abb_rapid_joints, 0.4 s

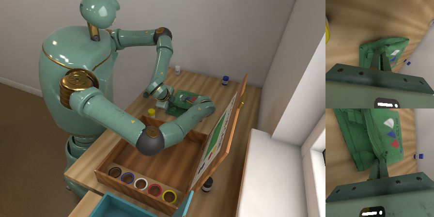R joints 90 35 -84 86 -84 59 -141, 592 -40 37, 3 74 -68, 29 64 71, 4. L joints 119 -11 -114 95 129 -122 119, 466 0 41, 34 51 -79, 33 72 61, 6. Torso joints 179. Base. Camera 421 -819 672, 0 78 -63, 100 1 1
T_ROB_R: MoveAbsJ [90.4,35.2,-83.7,86.4,-83.9,59.3,-141.4], vmax, fine, tool0;
T_ROB_R: g_MoveTo 3.8;
T_ROB_L: MoveAbsJ [119.2,-11.2,-113.8,95.5,129.5,-122.0,119.2], vmax, fine, tool0;
T_ROB_L: g_MoveTo 6.2;
Set_torso [179.2];
Set_base [0.0,0.0,0.0];

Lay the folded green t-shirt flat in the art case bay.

T_ROB_R: MoveAbsJ [90.3,36.4,-83.5,87.6,-83.8,59.3,-141.4], vmax, fine, tool0;
T_ROB_R: g_MoveTo 16.3;
T_ROB_L: MoveAbsJ [119.2,-11.6,-113.2,95.6,129.8,-122.1,119.8], vmax, fine, tool0;
T_ROB_L: g_MoveTo 24.9;
Set_base [0.0,0.1,0.0];
